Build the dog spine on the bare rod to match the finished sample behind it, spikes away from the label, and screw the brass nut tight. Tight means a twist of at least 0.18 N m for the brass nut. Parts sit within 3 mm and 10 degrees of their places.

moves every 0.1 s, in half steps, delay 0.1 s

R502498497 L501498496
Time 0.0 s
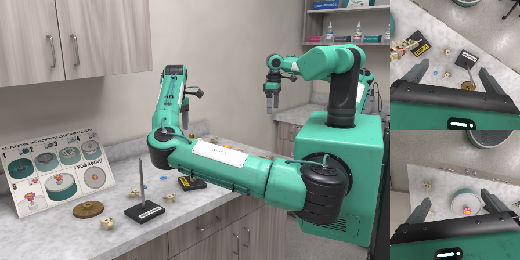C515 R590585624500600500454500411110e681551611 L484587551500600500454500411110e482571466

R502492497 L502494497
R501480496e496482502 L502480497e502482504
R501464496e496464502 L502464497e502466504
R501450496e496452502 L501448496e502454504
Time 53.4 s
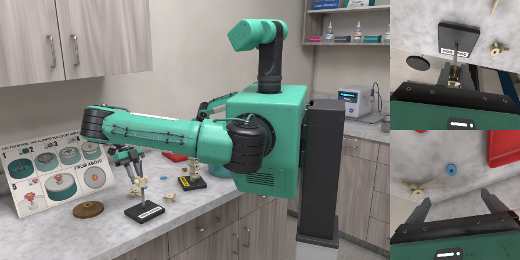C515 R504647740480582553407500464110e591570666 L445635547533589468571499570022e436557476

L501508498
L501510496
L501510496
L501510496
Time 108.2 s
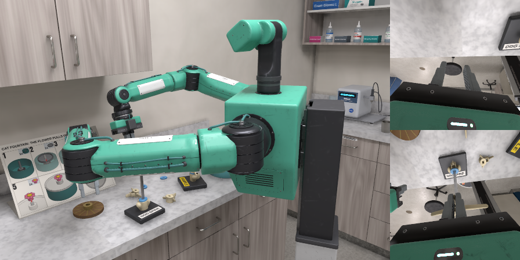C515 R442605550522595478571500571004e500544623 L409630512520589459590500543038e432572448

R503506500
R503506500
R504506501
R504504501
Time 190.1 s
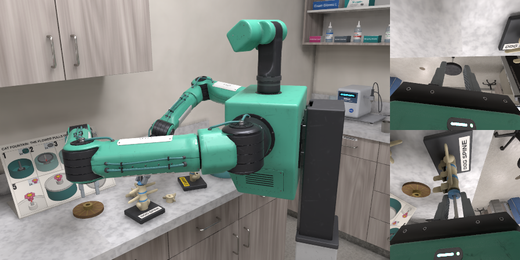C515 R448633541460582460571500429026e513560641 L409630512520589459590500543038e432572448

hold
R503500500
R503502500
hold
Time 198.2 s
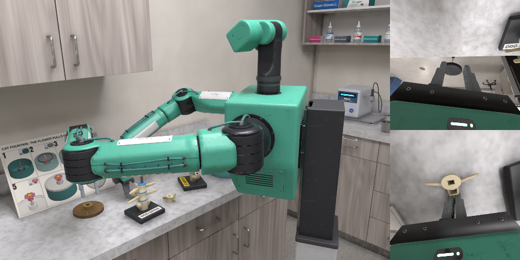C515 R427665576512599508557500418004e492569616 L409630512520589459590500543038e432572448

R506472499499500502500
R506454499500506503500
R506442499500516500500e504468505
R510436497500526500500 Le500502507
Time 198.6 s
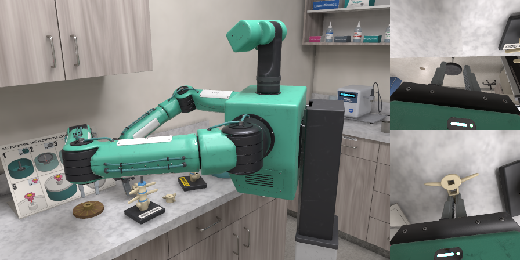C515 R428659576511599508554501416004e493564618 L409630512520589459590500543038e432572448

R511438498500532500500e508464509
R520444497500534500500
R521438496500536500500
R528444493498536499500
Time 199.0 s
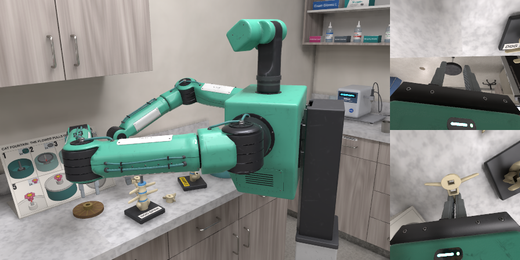C515 R430646575512599505533501406004e496555621 L409630512520589459590500543038e432572448

R526440495498536499500e516464512
R526442492500536500500
R527444491500536500500
R527442488500536500500
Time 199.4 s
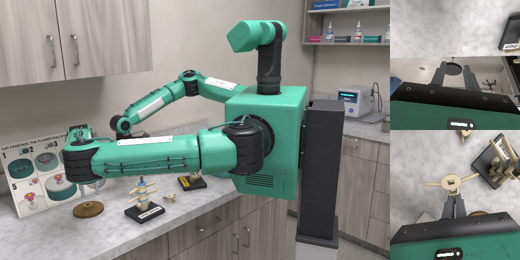C515 R435635574513599501507500400004e501547625 L409630512520589459590500543038e432572448

R526442489498536499500
R527442488498536499500e515464506
R526442485500536500500
R529444482500536500500
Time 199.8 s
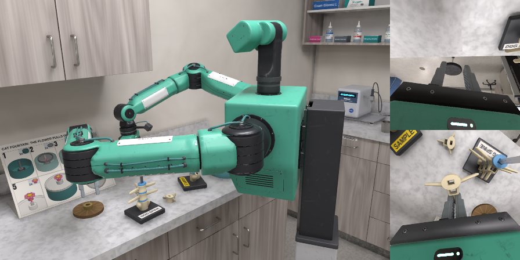C515 R440623571513599497481500402004e505539627 L409630512520589459590500543038e432572448

R527446481498536499500
R524444481498536499500
R523444477500536500500
R521448468501536498500e508462489
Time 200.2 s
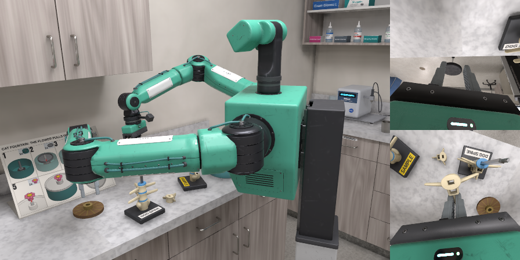C515 R445611567512599494456499410004e509532628 L409630512520589459590500543038e432572448

R519454459500536500500
R510464450500536500500
R500474447500534500500
R487484450498522499500
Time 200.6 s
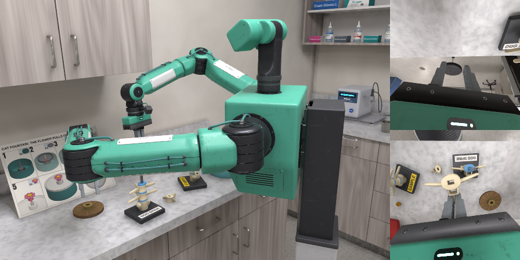C515 R447603558510599491434500425004e509525624 L409630512520589459590500543038e432572448

R479494454e472502461
R481500466
R485500476
R494500488
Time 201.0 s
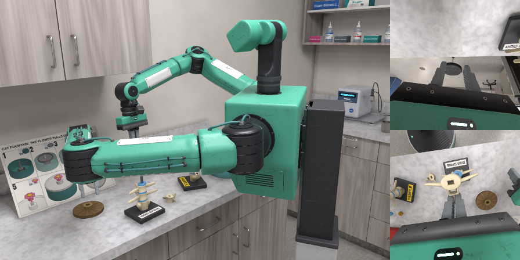C515 R443602550510599490429500430004e504525617 L409630512520589459590500543038e432572448

hold
hold
hold
R502502501
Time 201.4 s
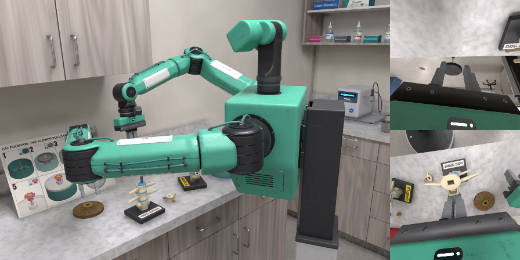C515 R442602549510599490429500430004e504525617 L409630512520589459590500543038e432572448

R500506500
R499508502
R502506501
R502504501
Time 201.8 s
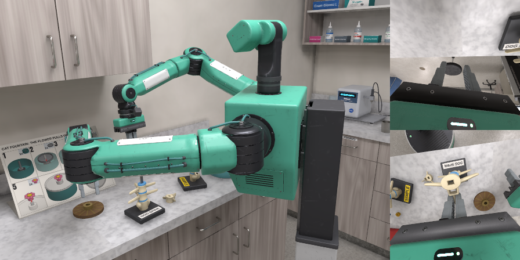C515 R442604549510599490429500430004e503526617 L409630512520589459590500543038e432572448

hold
hold
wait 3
R506500499
hold
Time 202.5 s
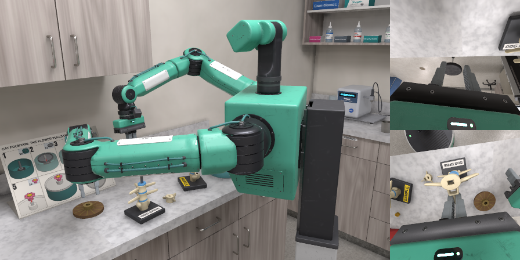C515 R442604549510599490429500430004e503526617 L409630512520589459590500543038e432572448

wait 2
R502498501
R500500500
hold
R503500500
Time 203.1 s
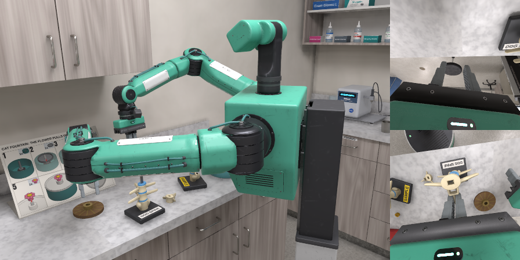C515 R441605549510599490429500430004e503526617 L409630512520589459590500543038e432572448

R503502500
hold
R503504500
R504506501
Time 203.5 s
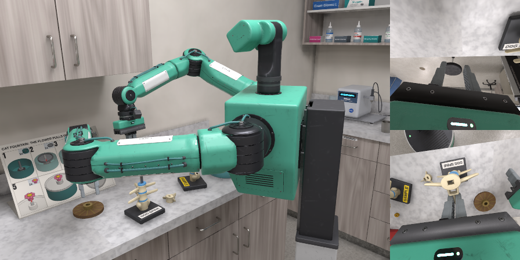C515 R441605549510599490429500430004e503527617 L409630512520589459590500543038e432572448

R504508501
R502508501
R502508501
R503506500
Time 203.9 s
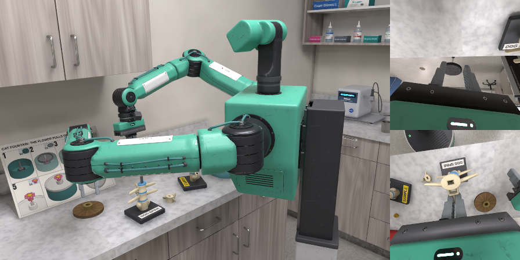C515 R441607549510599490429500430004e502528617 L409630512520589459590500543038e432572448

hold
R503500500
R504502501
hold
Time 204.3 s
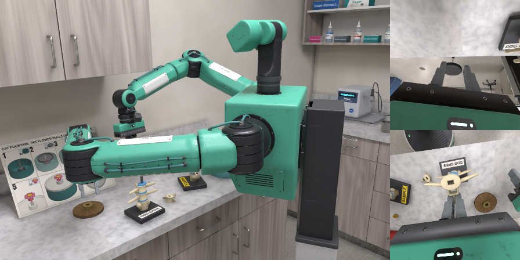C515 R441608549510599490429500430004e502528617 L409630512520589459590500543038e432572448

R502500501
R502500501
hold
R503502500
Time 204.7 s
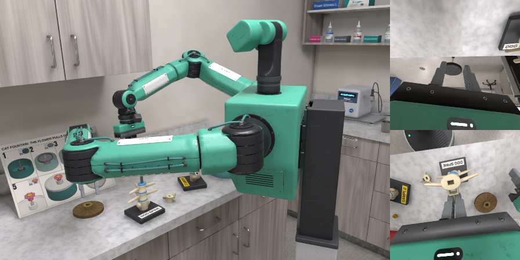C515 R441609549510599490429500430004e502529617 L409630512520589459590500543038e432572448

R503502500
R503504500
R503506500
R503508500
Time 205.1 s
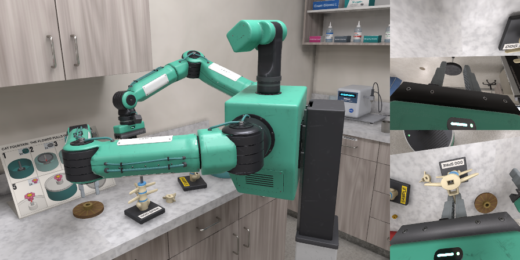C515 R441610549510599490429500430004e502529617 L409630512520589459590500543038e432572448

R503510500
R503510500
R503510500
R503510500
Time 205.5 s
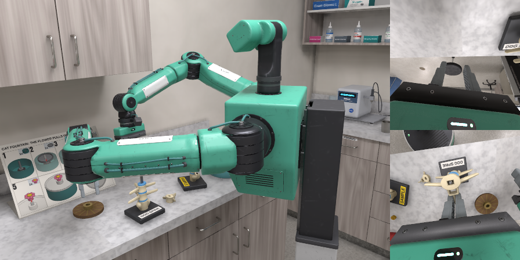C515 R441612549510599490429500430004e501531617 L409630512520589459590500543038e432572448

R503510500
R502510501
R502510501
R503510500
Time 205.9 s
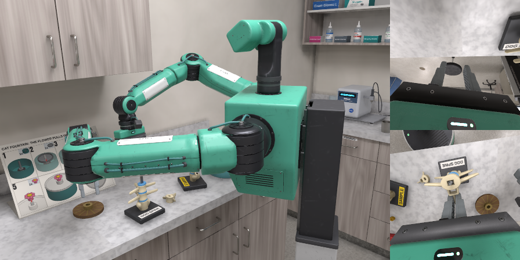C515 R441614549510599490429500430004e501532617 L409630512520589459590500543038e432572448

R503510500
R503510500
R503510500
R503510500
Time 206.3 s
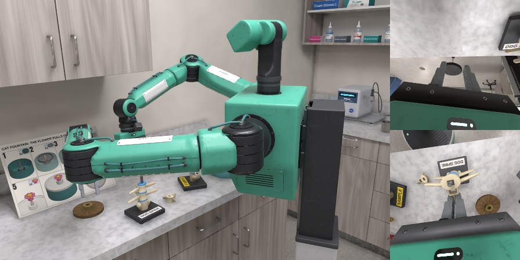C515 R441617549510599490429500430004e500533617 L409630512520589459590500543038e432572448

R503510500
R502510501
R502510501
R502510501
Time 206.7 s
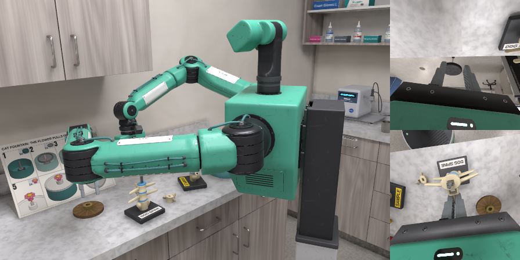C515 R441620549510599490429500430004e499535617 L409630512520589459590500543038e432572448

R503510500
R503510500
R503510500
R503510500
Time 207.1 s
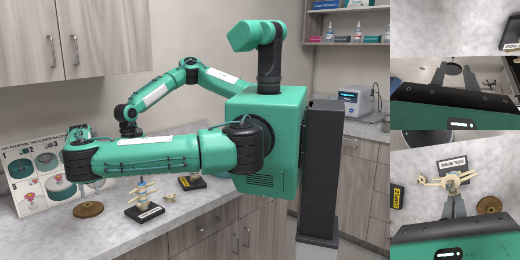C515 R441622549510599490429500430004e499536617 L409630512520589459590500543038e432572448

R503510500
R503510500
R502510501
R502508501
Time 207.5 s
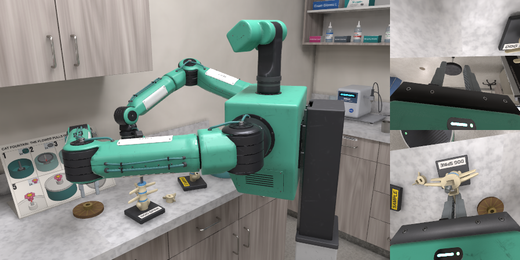C515 R441625549510599490429500430004e498538617 L409630512520589459590500543038e432572448

R503508500
R502510501
R503512500
R503510500
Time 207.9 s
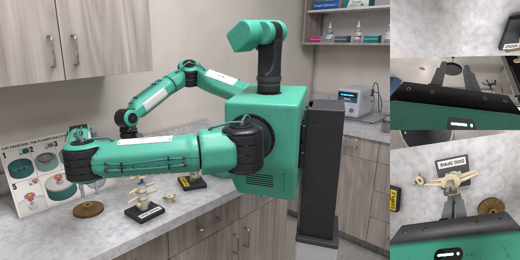C515 R441627549510599490429500430004e498539617 L409630512520589459590500543038e432572448

R503510500
R502510501
R503510500
R503506500
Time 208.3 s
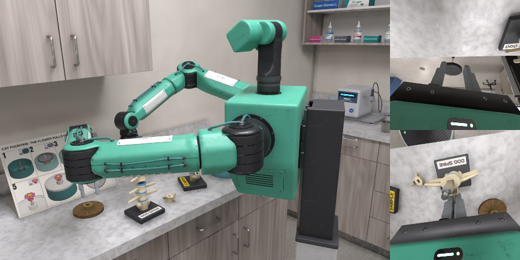C515 R441630549510599490429500430004e497540617 L409630512520589459590500543038e432572448

R502506501
R502504501
R503504500
hold
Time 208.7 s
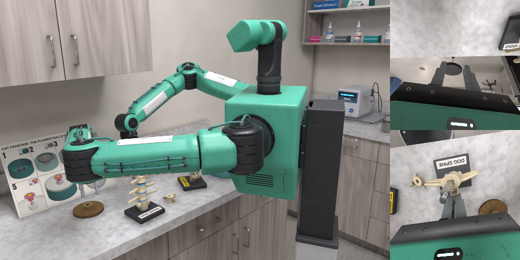C515 R441631549510599490429500430004e497541617 L409630512520589459590500543038e432572448

R502502501
hold
R503502500
hold
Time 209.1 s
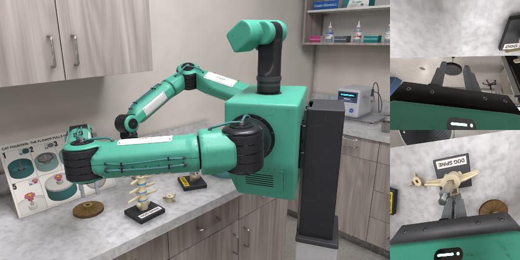C515 R441632549510599490429500430004e497542617 L409630512520589459590500543038e432572448

hold
R502500501
R503502500
hold
R503498500
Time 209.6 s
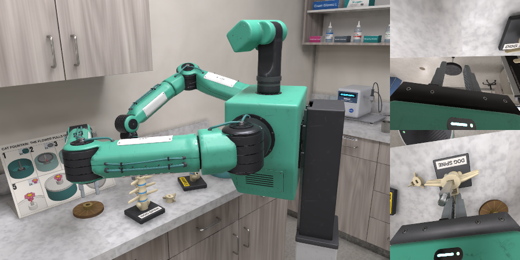C515 R441632549510599490429500430004e497542617 L409630512520589459590500543038e432572448

hold
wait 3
R503498500500500500518
hold
hold
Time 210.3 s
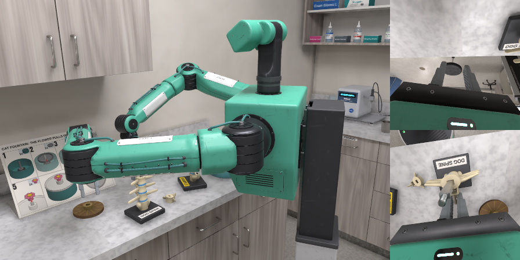C515 R441632549510599490429500430022e497542617 L409630512520589459590500543038e432572448

hold
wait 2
R488492513
R473486529500500500505
R466482555
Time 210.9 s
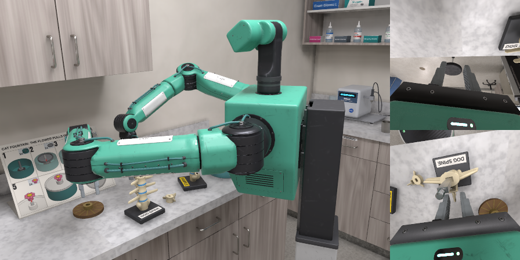C515 R438631552510599490429500430028e497542617 L409630512520589459590500543038e432572448

R472482577
R489482594503504502503e528494539
R508484602508506506511
R524486601511508508500
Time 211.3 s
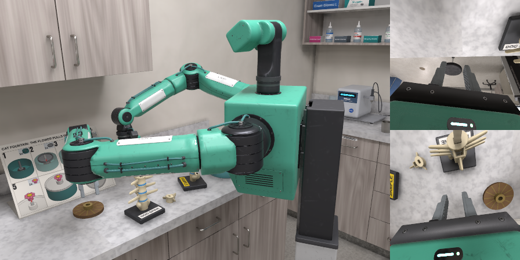C515 R435628570508599492427500431038e503541626 L409630512520589459590500543038e432572448

R532492597512508507506e548482549
R536494595512510504500
R539494595512510504500
R544496594511508506500e556486545
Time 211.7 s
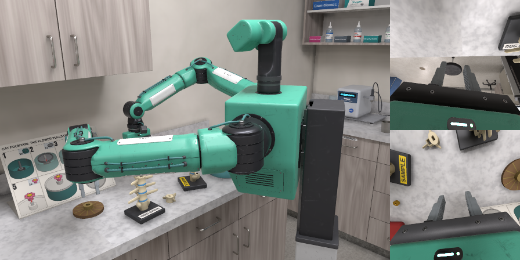C515 R442626590504600500423503436044e515537637 L409630512520589459590500543038e432572448

R547498593511508506500
R548498592511508506500e563514553
R547498591511508506500
R544500591511508506500
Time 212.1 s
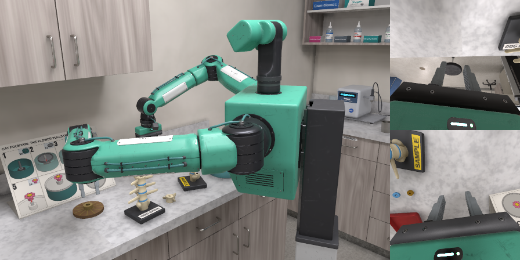C515 R452626610499600507419503441044e529537648 L409630512520589459590500543038e432572448

R543500593512510504500e565528544
R546500592512510504500
R547498591511508506500
R546496588511508506500e567522534
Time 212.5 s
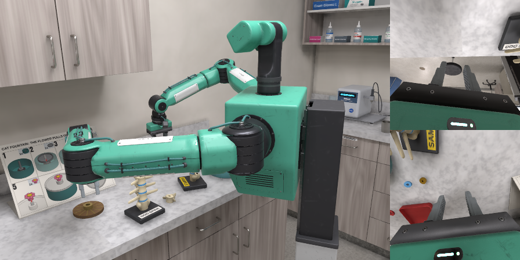C515 R460626630496599515416505447044e545542657 L409630513520589459590500543038e432572448

R546498588511508506500e569534532
R548500589511508506500
R551502589514510505500
R552504587514510505500
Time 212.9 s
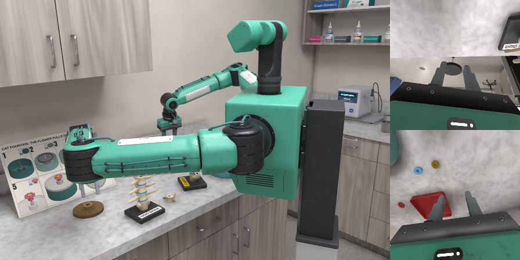C515 R471627649493597523412505453044e561548663 L409630513520589459590500543038e432572448

R553508585511508506500e568538516
R553510585511508506500
R554512584511508506500
R554514578511508506500
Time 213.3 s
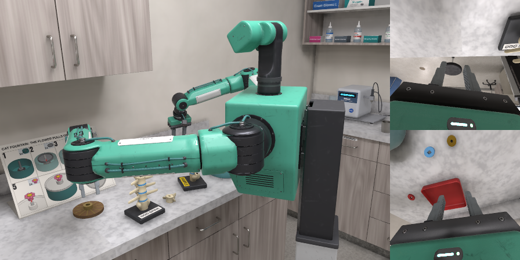C515 R481629667491595531409505458044e577555666 L409630513520589459590500543038e432572448

R556518578511510506500
R558522576514510505500
R559524577514508505500
R559524577511508506500
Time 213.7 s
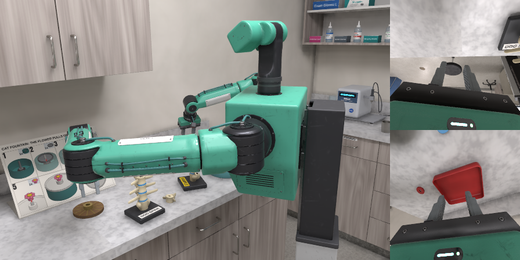C515 R493634684489591539407504464044e591561666 L409630513520589459590500543038e432572448

R560524576511510506500
R558526572511510506500
R558530569512508507500
R558540566512508507500
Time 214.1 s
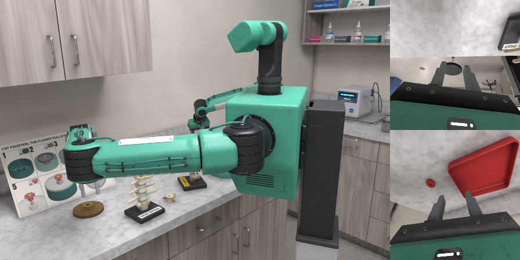C515 R506641701488588547404502471044e602566664 L409630513520589459590500543038e432572448

R556548562511508506500
R552552554511508506500
R548550546509508504500
R539540535508506503500
